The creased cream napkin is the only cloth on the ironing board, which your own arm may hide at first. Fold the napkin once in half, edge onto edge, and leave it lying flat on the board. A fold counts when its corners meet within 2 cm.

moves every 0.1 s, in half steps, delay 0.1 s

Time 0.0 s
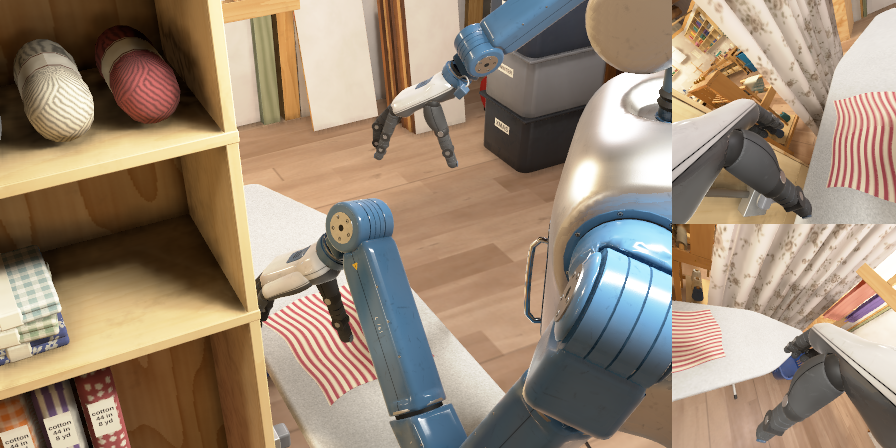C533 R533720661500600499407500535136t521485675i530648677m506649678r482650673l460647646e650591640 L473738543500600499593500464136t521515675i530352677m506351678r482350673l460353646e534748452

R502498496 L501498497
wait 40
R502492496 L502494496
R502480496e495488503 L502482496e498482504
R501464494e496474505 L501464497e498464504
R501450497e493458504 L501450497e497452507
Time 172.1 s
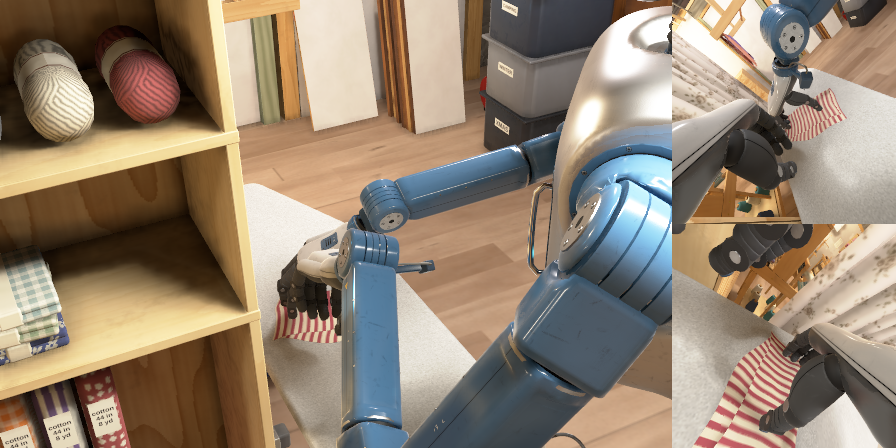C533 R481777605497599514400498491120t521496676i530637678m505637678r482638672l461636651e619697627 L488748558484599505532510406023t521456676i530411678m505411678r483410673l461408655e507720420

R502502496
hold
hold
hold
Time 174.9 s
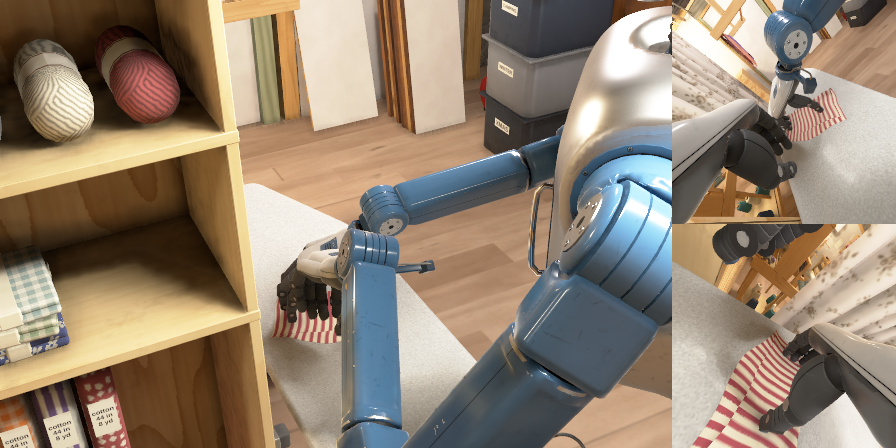C533 R481780605497599515400498491121t521495677i530637678m505637678r482638672l461636651e618699626 L488748558484599505532510406023t521456676i530411678m505411678r483410673l461408655e507720420

hold
hold
R501502497500500500500
R501502497501500497500
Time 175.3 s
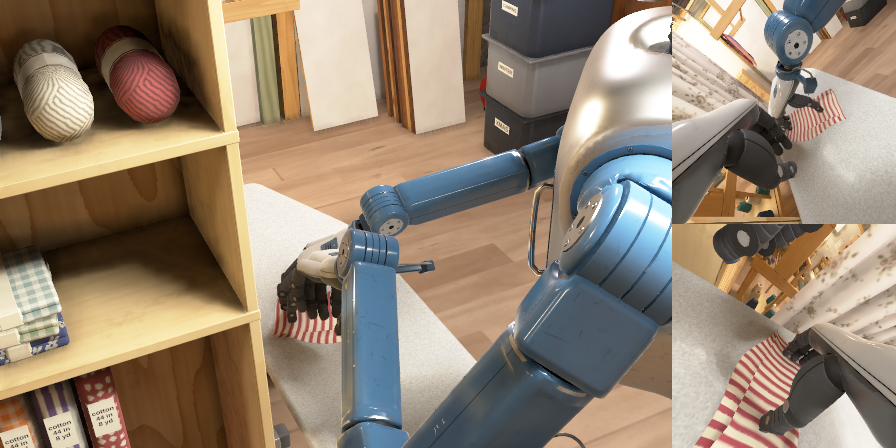C533 R481780605497599515400498491121t521495676i530637678m505637678r482638672l461636651e618699626 L488748558484599505532510406023t521456676i530411678m505411678r483410673l461408655e507720420

hold
hold
R505504497t500499500
R504504495501500497500
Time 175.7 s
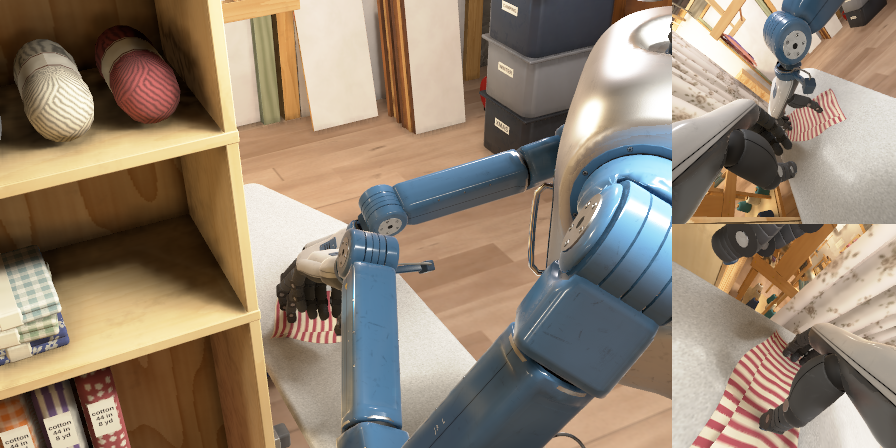C533 R481780605497599515400499491119t522497677i530637678m505637678r482638672l461636651e618699626 L488748558484599505532510406023t521456676i530411678m505411678r483410673l461408655e507720420

R504504491t499499500
R505504485
R506504484t500499500
R505504485
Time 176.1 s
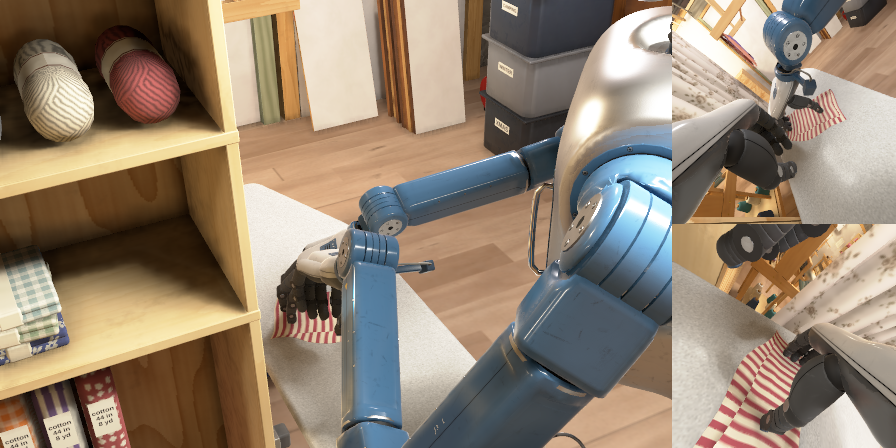C533 R481780604498599515400499491120t520496677i529638678m505637678r482638672l461636651e618699626 L488748558484599505532510406023t521456676i530411678m505411678r483410673l461408655e507720420

R503504486i502498501
R504504488
R505504490
hold
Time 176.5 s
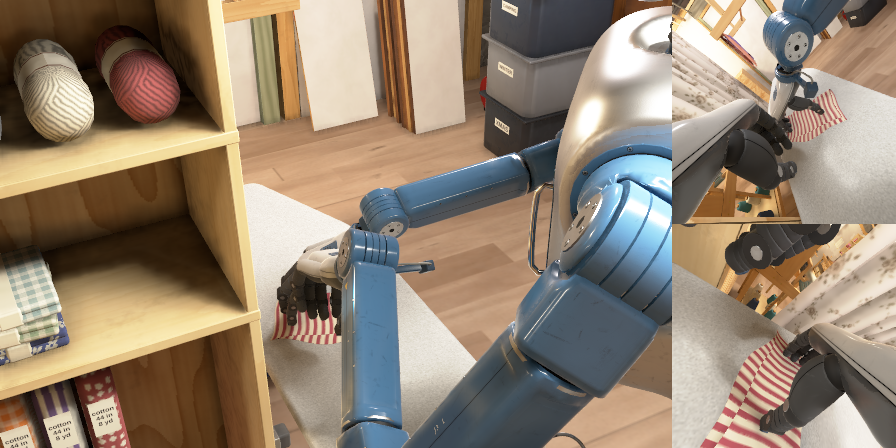C533 R481780602498599516400499491121t521496677i529638678m505637678r482638672l461636651e618700625 L488748558484599505532510406023t521456676i530411678m505411678r483410673l461408655e507720420

Ri503498500
Rt502500500i503497500
hold
hold
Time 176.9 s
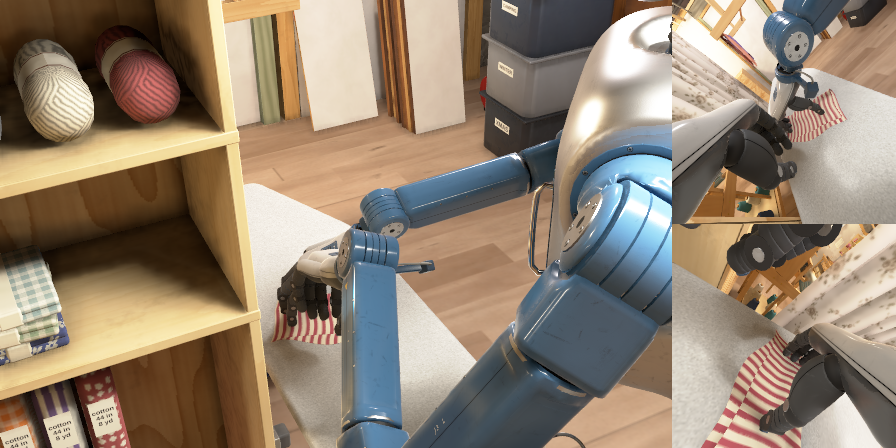C533 R481780602498599515400499491121t521496677i530638678m505637678r482638672l461636651e618700625 L488748558484599505532510406023t521456676i530411678m505411678r483410673l461408655e507720420

hold
hold
Ri501497501
hold
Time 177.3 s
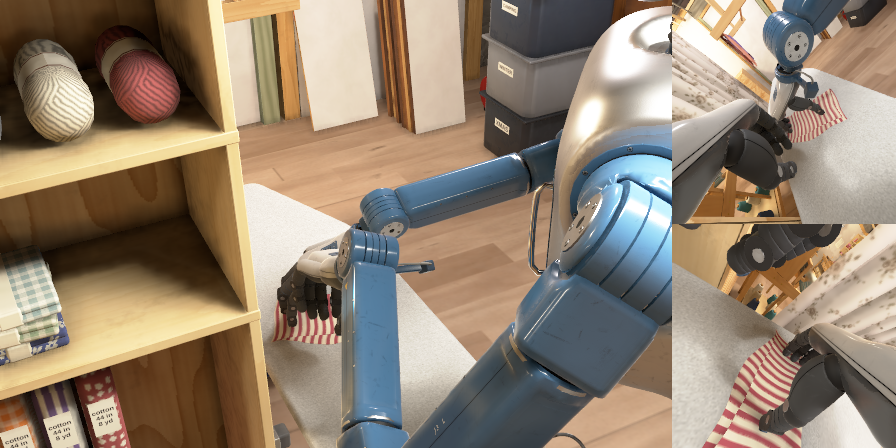C533 R481780602498599515400499491121t522495676i530638678m505637678r482638672l461636651e618700625 L488748558484599505532510406023t521456676i530411678m505411678r483410673l461408655e507720420

hold
R504506495i501497501
R504506491501498494500
R502504489
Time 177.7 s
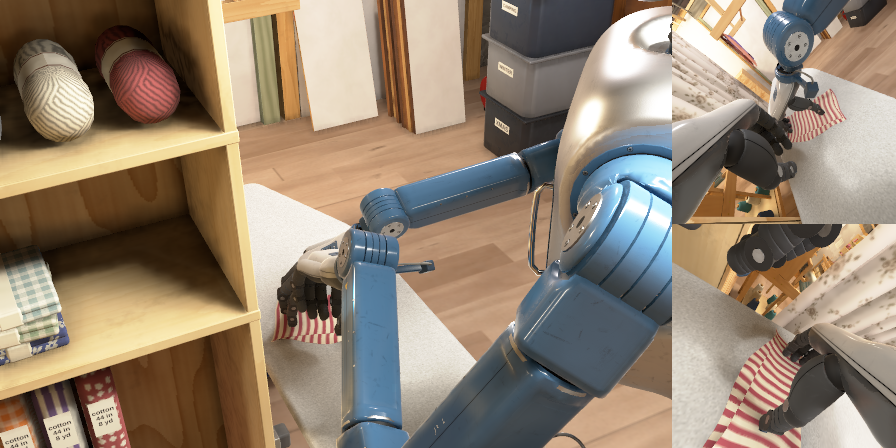C533 R481780602497599515400499491121t522495676i530637678m505637678r482638672l461636651e618700625 L488748558484599505532510406023t521456676i530411678m505411678r483410673l461408655e507720420

R504506488t500501500
R504506488t499500500
R505506490t499500500
hold
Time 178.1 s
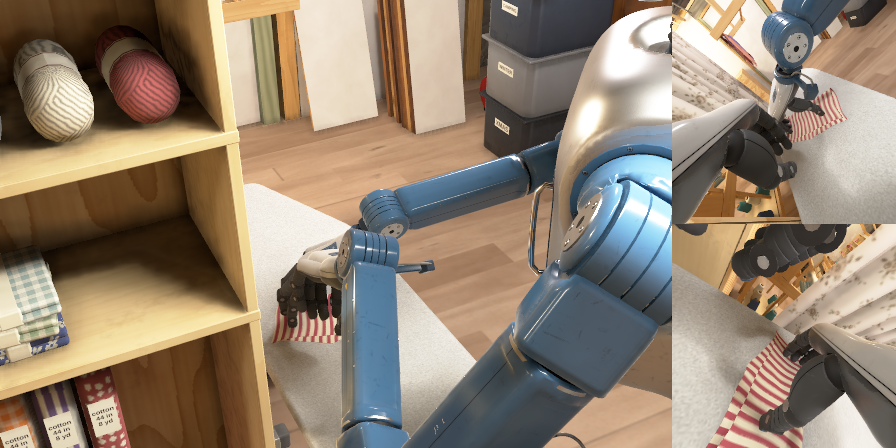C533 R481780601498599516400499491120t522496677i529637678m505637678r482638672l461636651e618700624 L488748558484599505532510406023t521456676i530411678m505411678r483410673l461408655e507720420

hold
hold
R504492495498498494500i503498500
R504474500496498493500
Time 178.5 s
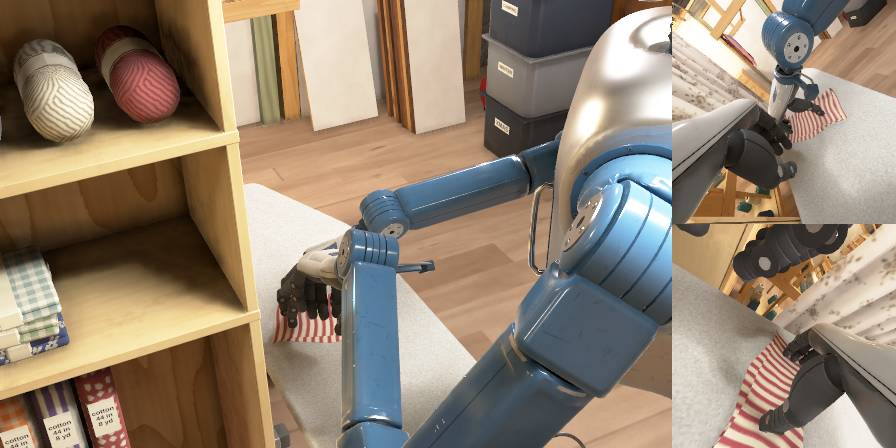C533 R481780601498599516400499491120t522496677i529637678m505637678r482638672l461636651e618701624 L488748558484599505532510406023t521456676i530411678m505411678r483410673l461408655e507720420

R504448510495496496500
R506430520493496497500i499502500
R509426532491498496500i498502500
R509430540491498496500
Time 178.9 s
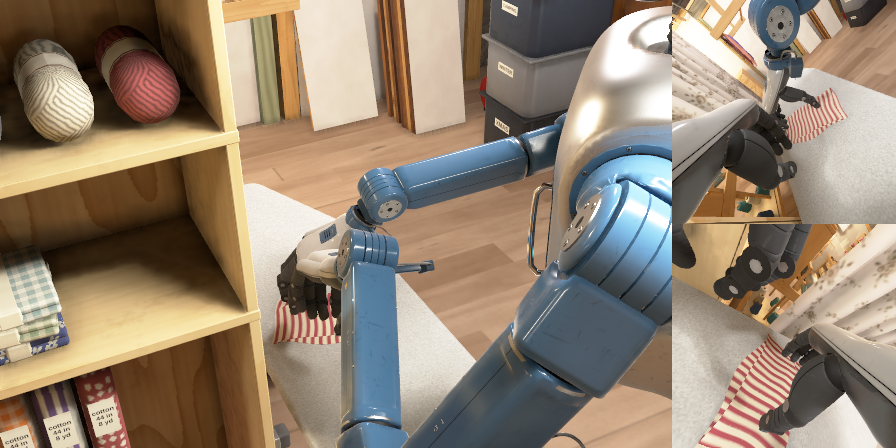C533 R483769603500599512401501489120t521496677i531636678m505637678r482638672l461636651e618695629 L488748558484599505532510406023t521456676i530411678m505411678r483410673l461408655e507720420

R510436546489498498500
R510440548490498499500
R510454541493500500500
R508472528494500499500
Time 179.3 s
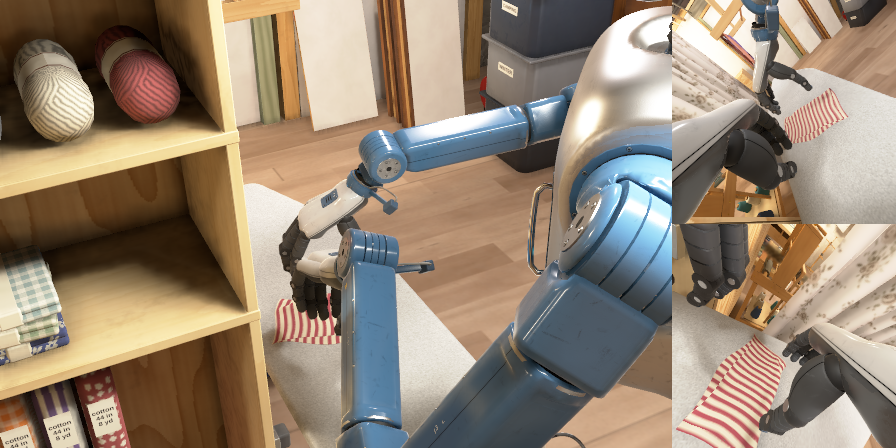C533 R484757613501600505401502487120t521496677i530637678m505637678r482638672l461636651e621684637 L488748558484599505532510406023t521456676i530411678m505411678r483410673l461408655e507720420

R504486514
hold
hold
hold
hold
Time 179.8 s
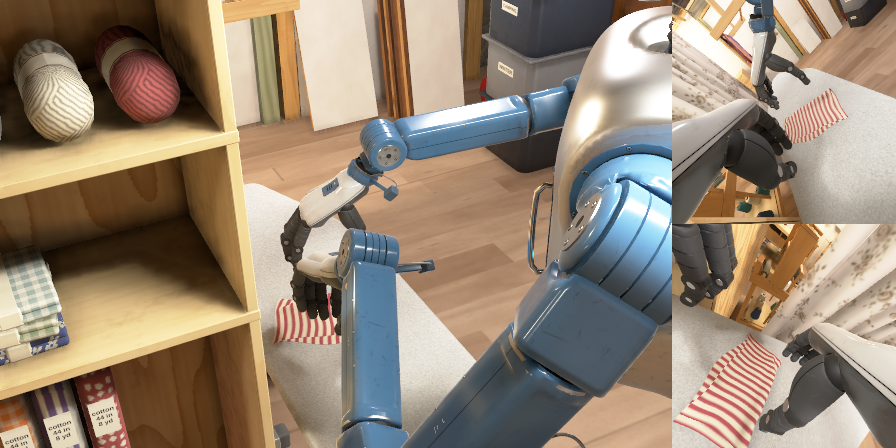C533 R485755616502600503401502487120t521496677i530637678m505637678r482638672l461636651e622680640 L488748558484599505532510406023t521456676i530411678m505411678r483410673l461408655e507720420

hold
hold
hold
hold
hold
hold
R502496496
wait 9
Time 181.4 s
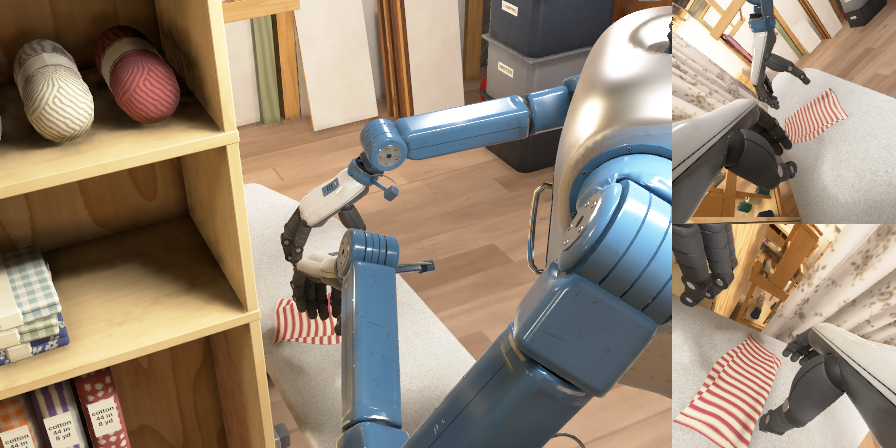C533 R485755616502600503401502487120t521496677i530637678m505637678r482638672l461636651e622680640 L488748558484599505532510406023t521456676i530411678m505411678r483410673l461408655e507720420

hold
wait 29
R507492503 L504496495t500502500i500498500m500498500r500498500l500498500e492494503
R513488509 L509492492t500506500i500495500m500495500r500495500l500494500
R522480517 L513488487t500509500i500492500m500492500r500492500l500491500
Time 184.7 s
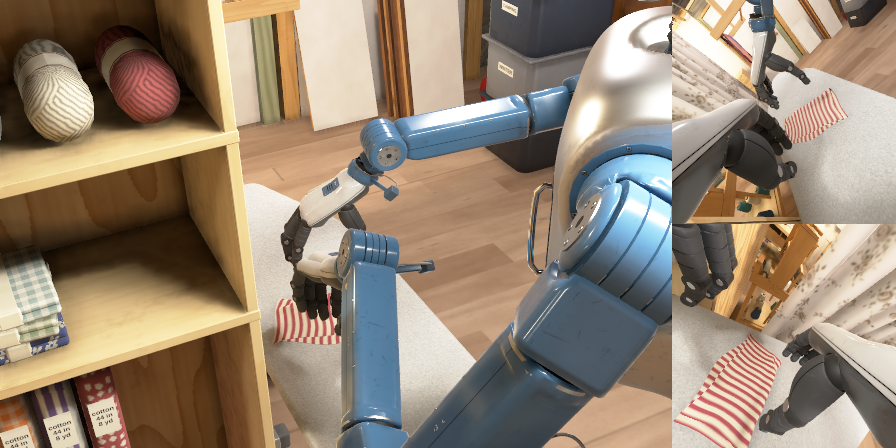C533 R485754616502600503401502487120t521496677i530637678m505637678r482638672l461636651e622680640 L488748558484599505532510406024t521456676i530410678m505410678r483410673l461407655e506719419

R530474521 L518484484t500510500i500490500m500490500r500490500l500490500
R534468528 L523482480t500511500i500489500m500489500r500489500l500490500
R538468533 L525482479t500510500i500490500m500490500r500490500l500491500
R539466535 L525482479
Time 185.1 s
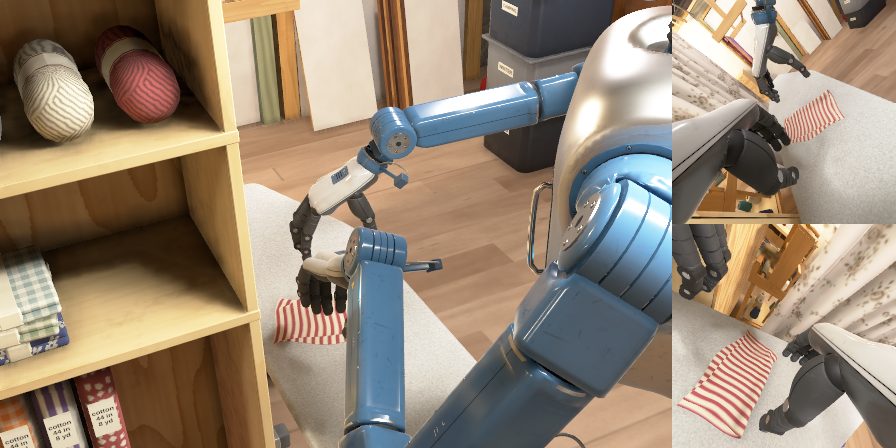C533 R491750621501600504401502487120t521496677i530637678m505637678r482638672l461636651e628673643 L492745555484599505532510406048t521468676i530399678m505399678r483398673l461395655e507720417

R539466532 L525480479t500503500
R534470528 L521484482
R527476523 L517486486
R519484514 L512492490497500499500
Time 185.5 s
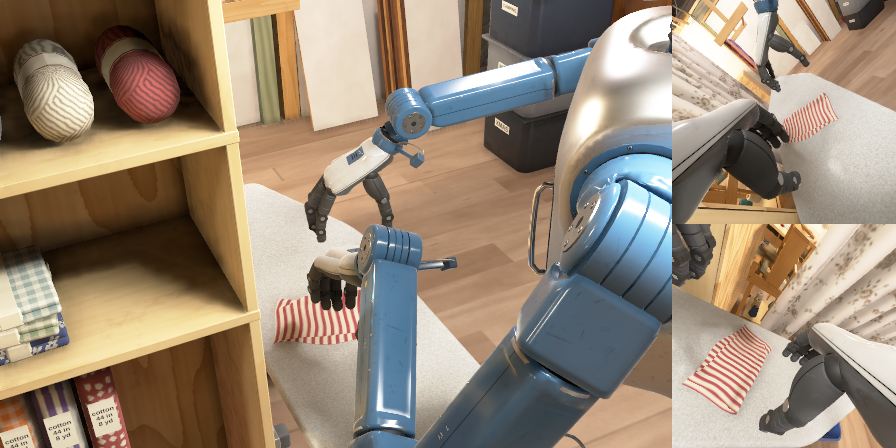C533 R498743629501600504401501487120t521496677i530637678m505637678r482638672l461636651e635661647 L497741552483598506532511406060t521474676i530393678m505393678r482392673l461389655e508720415

R512488507 L507494493
R507492503 L504496495
L502496496
hold
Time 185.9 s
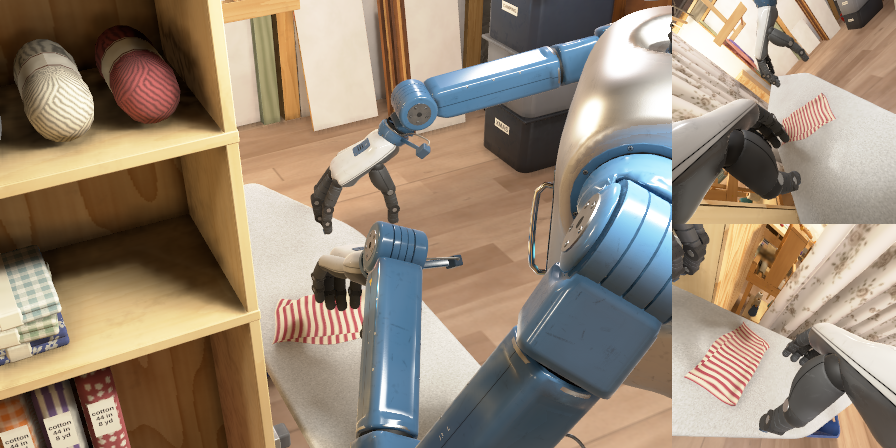C533 R501741631501600503401502487120t521496677i530637678m505637678r482638672l461636651e637657648 L498740551484599504532510406060t521474676i530393678m505393678r482392673l461389655e508721415

hold
hold
hold
hold
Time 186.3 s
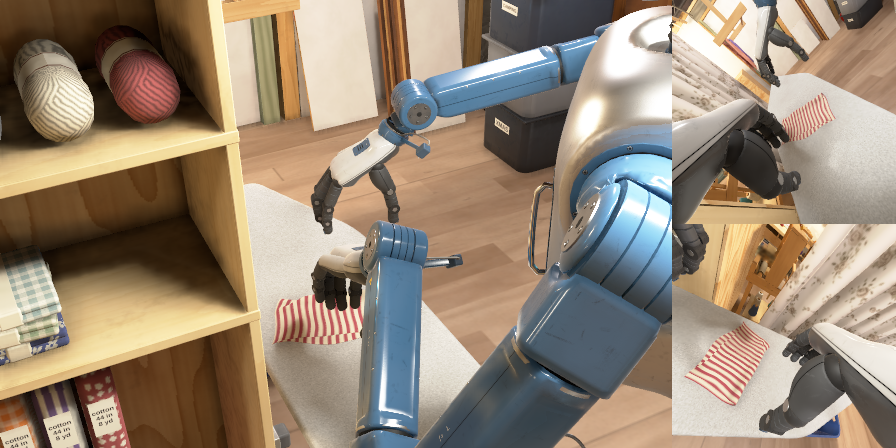C533 R501741631502600503401502487120t521496677i530637678m505637678r482638672l461636651e637657648 L498740550484599504532509406060t521474676i530393678m505393678r482392673l461389655e508721415

hold
hold
hold
hold
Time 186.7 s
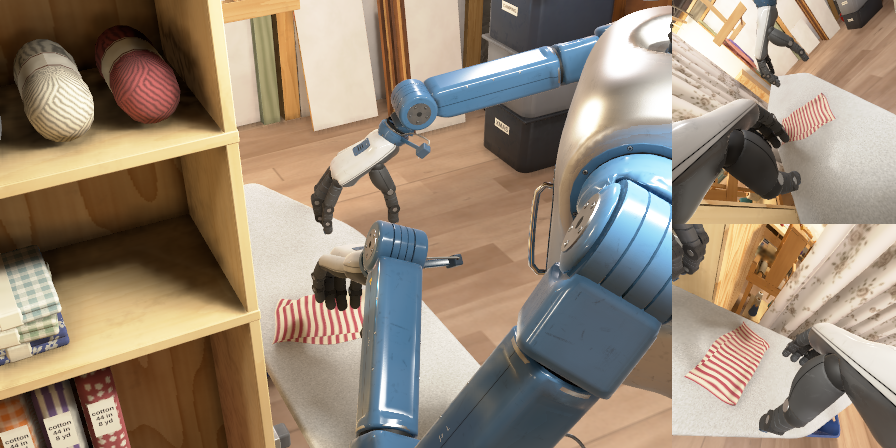C533 R501741631502600503401502487120t521496677i530637678m505637678r482638672l461636651e637657648 L499740550484599504532509406060t521474676i530393678m505393678r482392673l461389655e508721415

done
